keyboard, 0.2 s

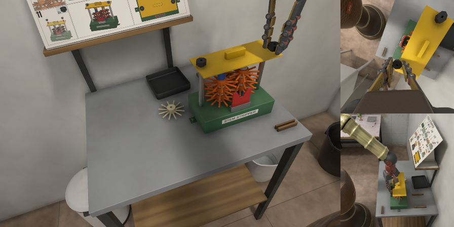R 240 279 508, 0 100 0, -70 0 71, 26. Base. Camera 545, -8 71 70, 99 11 0

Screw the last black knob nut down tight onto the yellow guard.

> d4 r11 w36 q5 x8
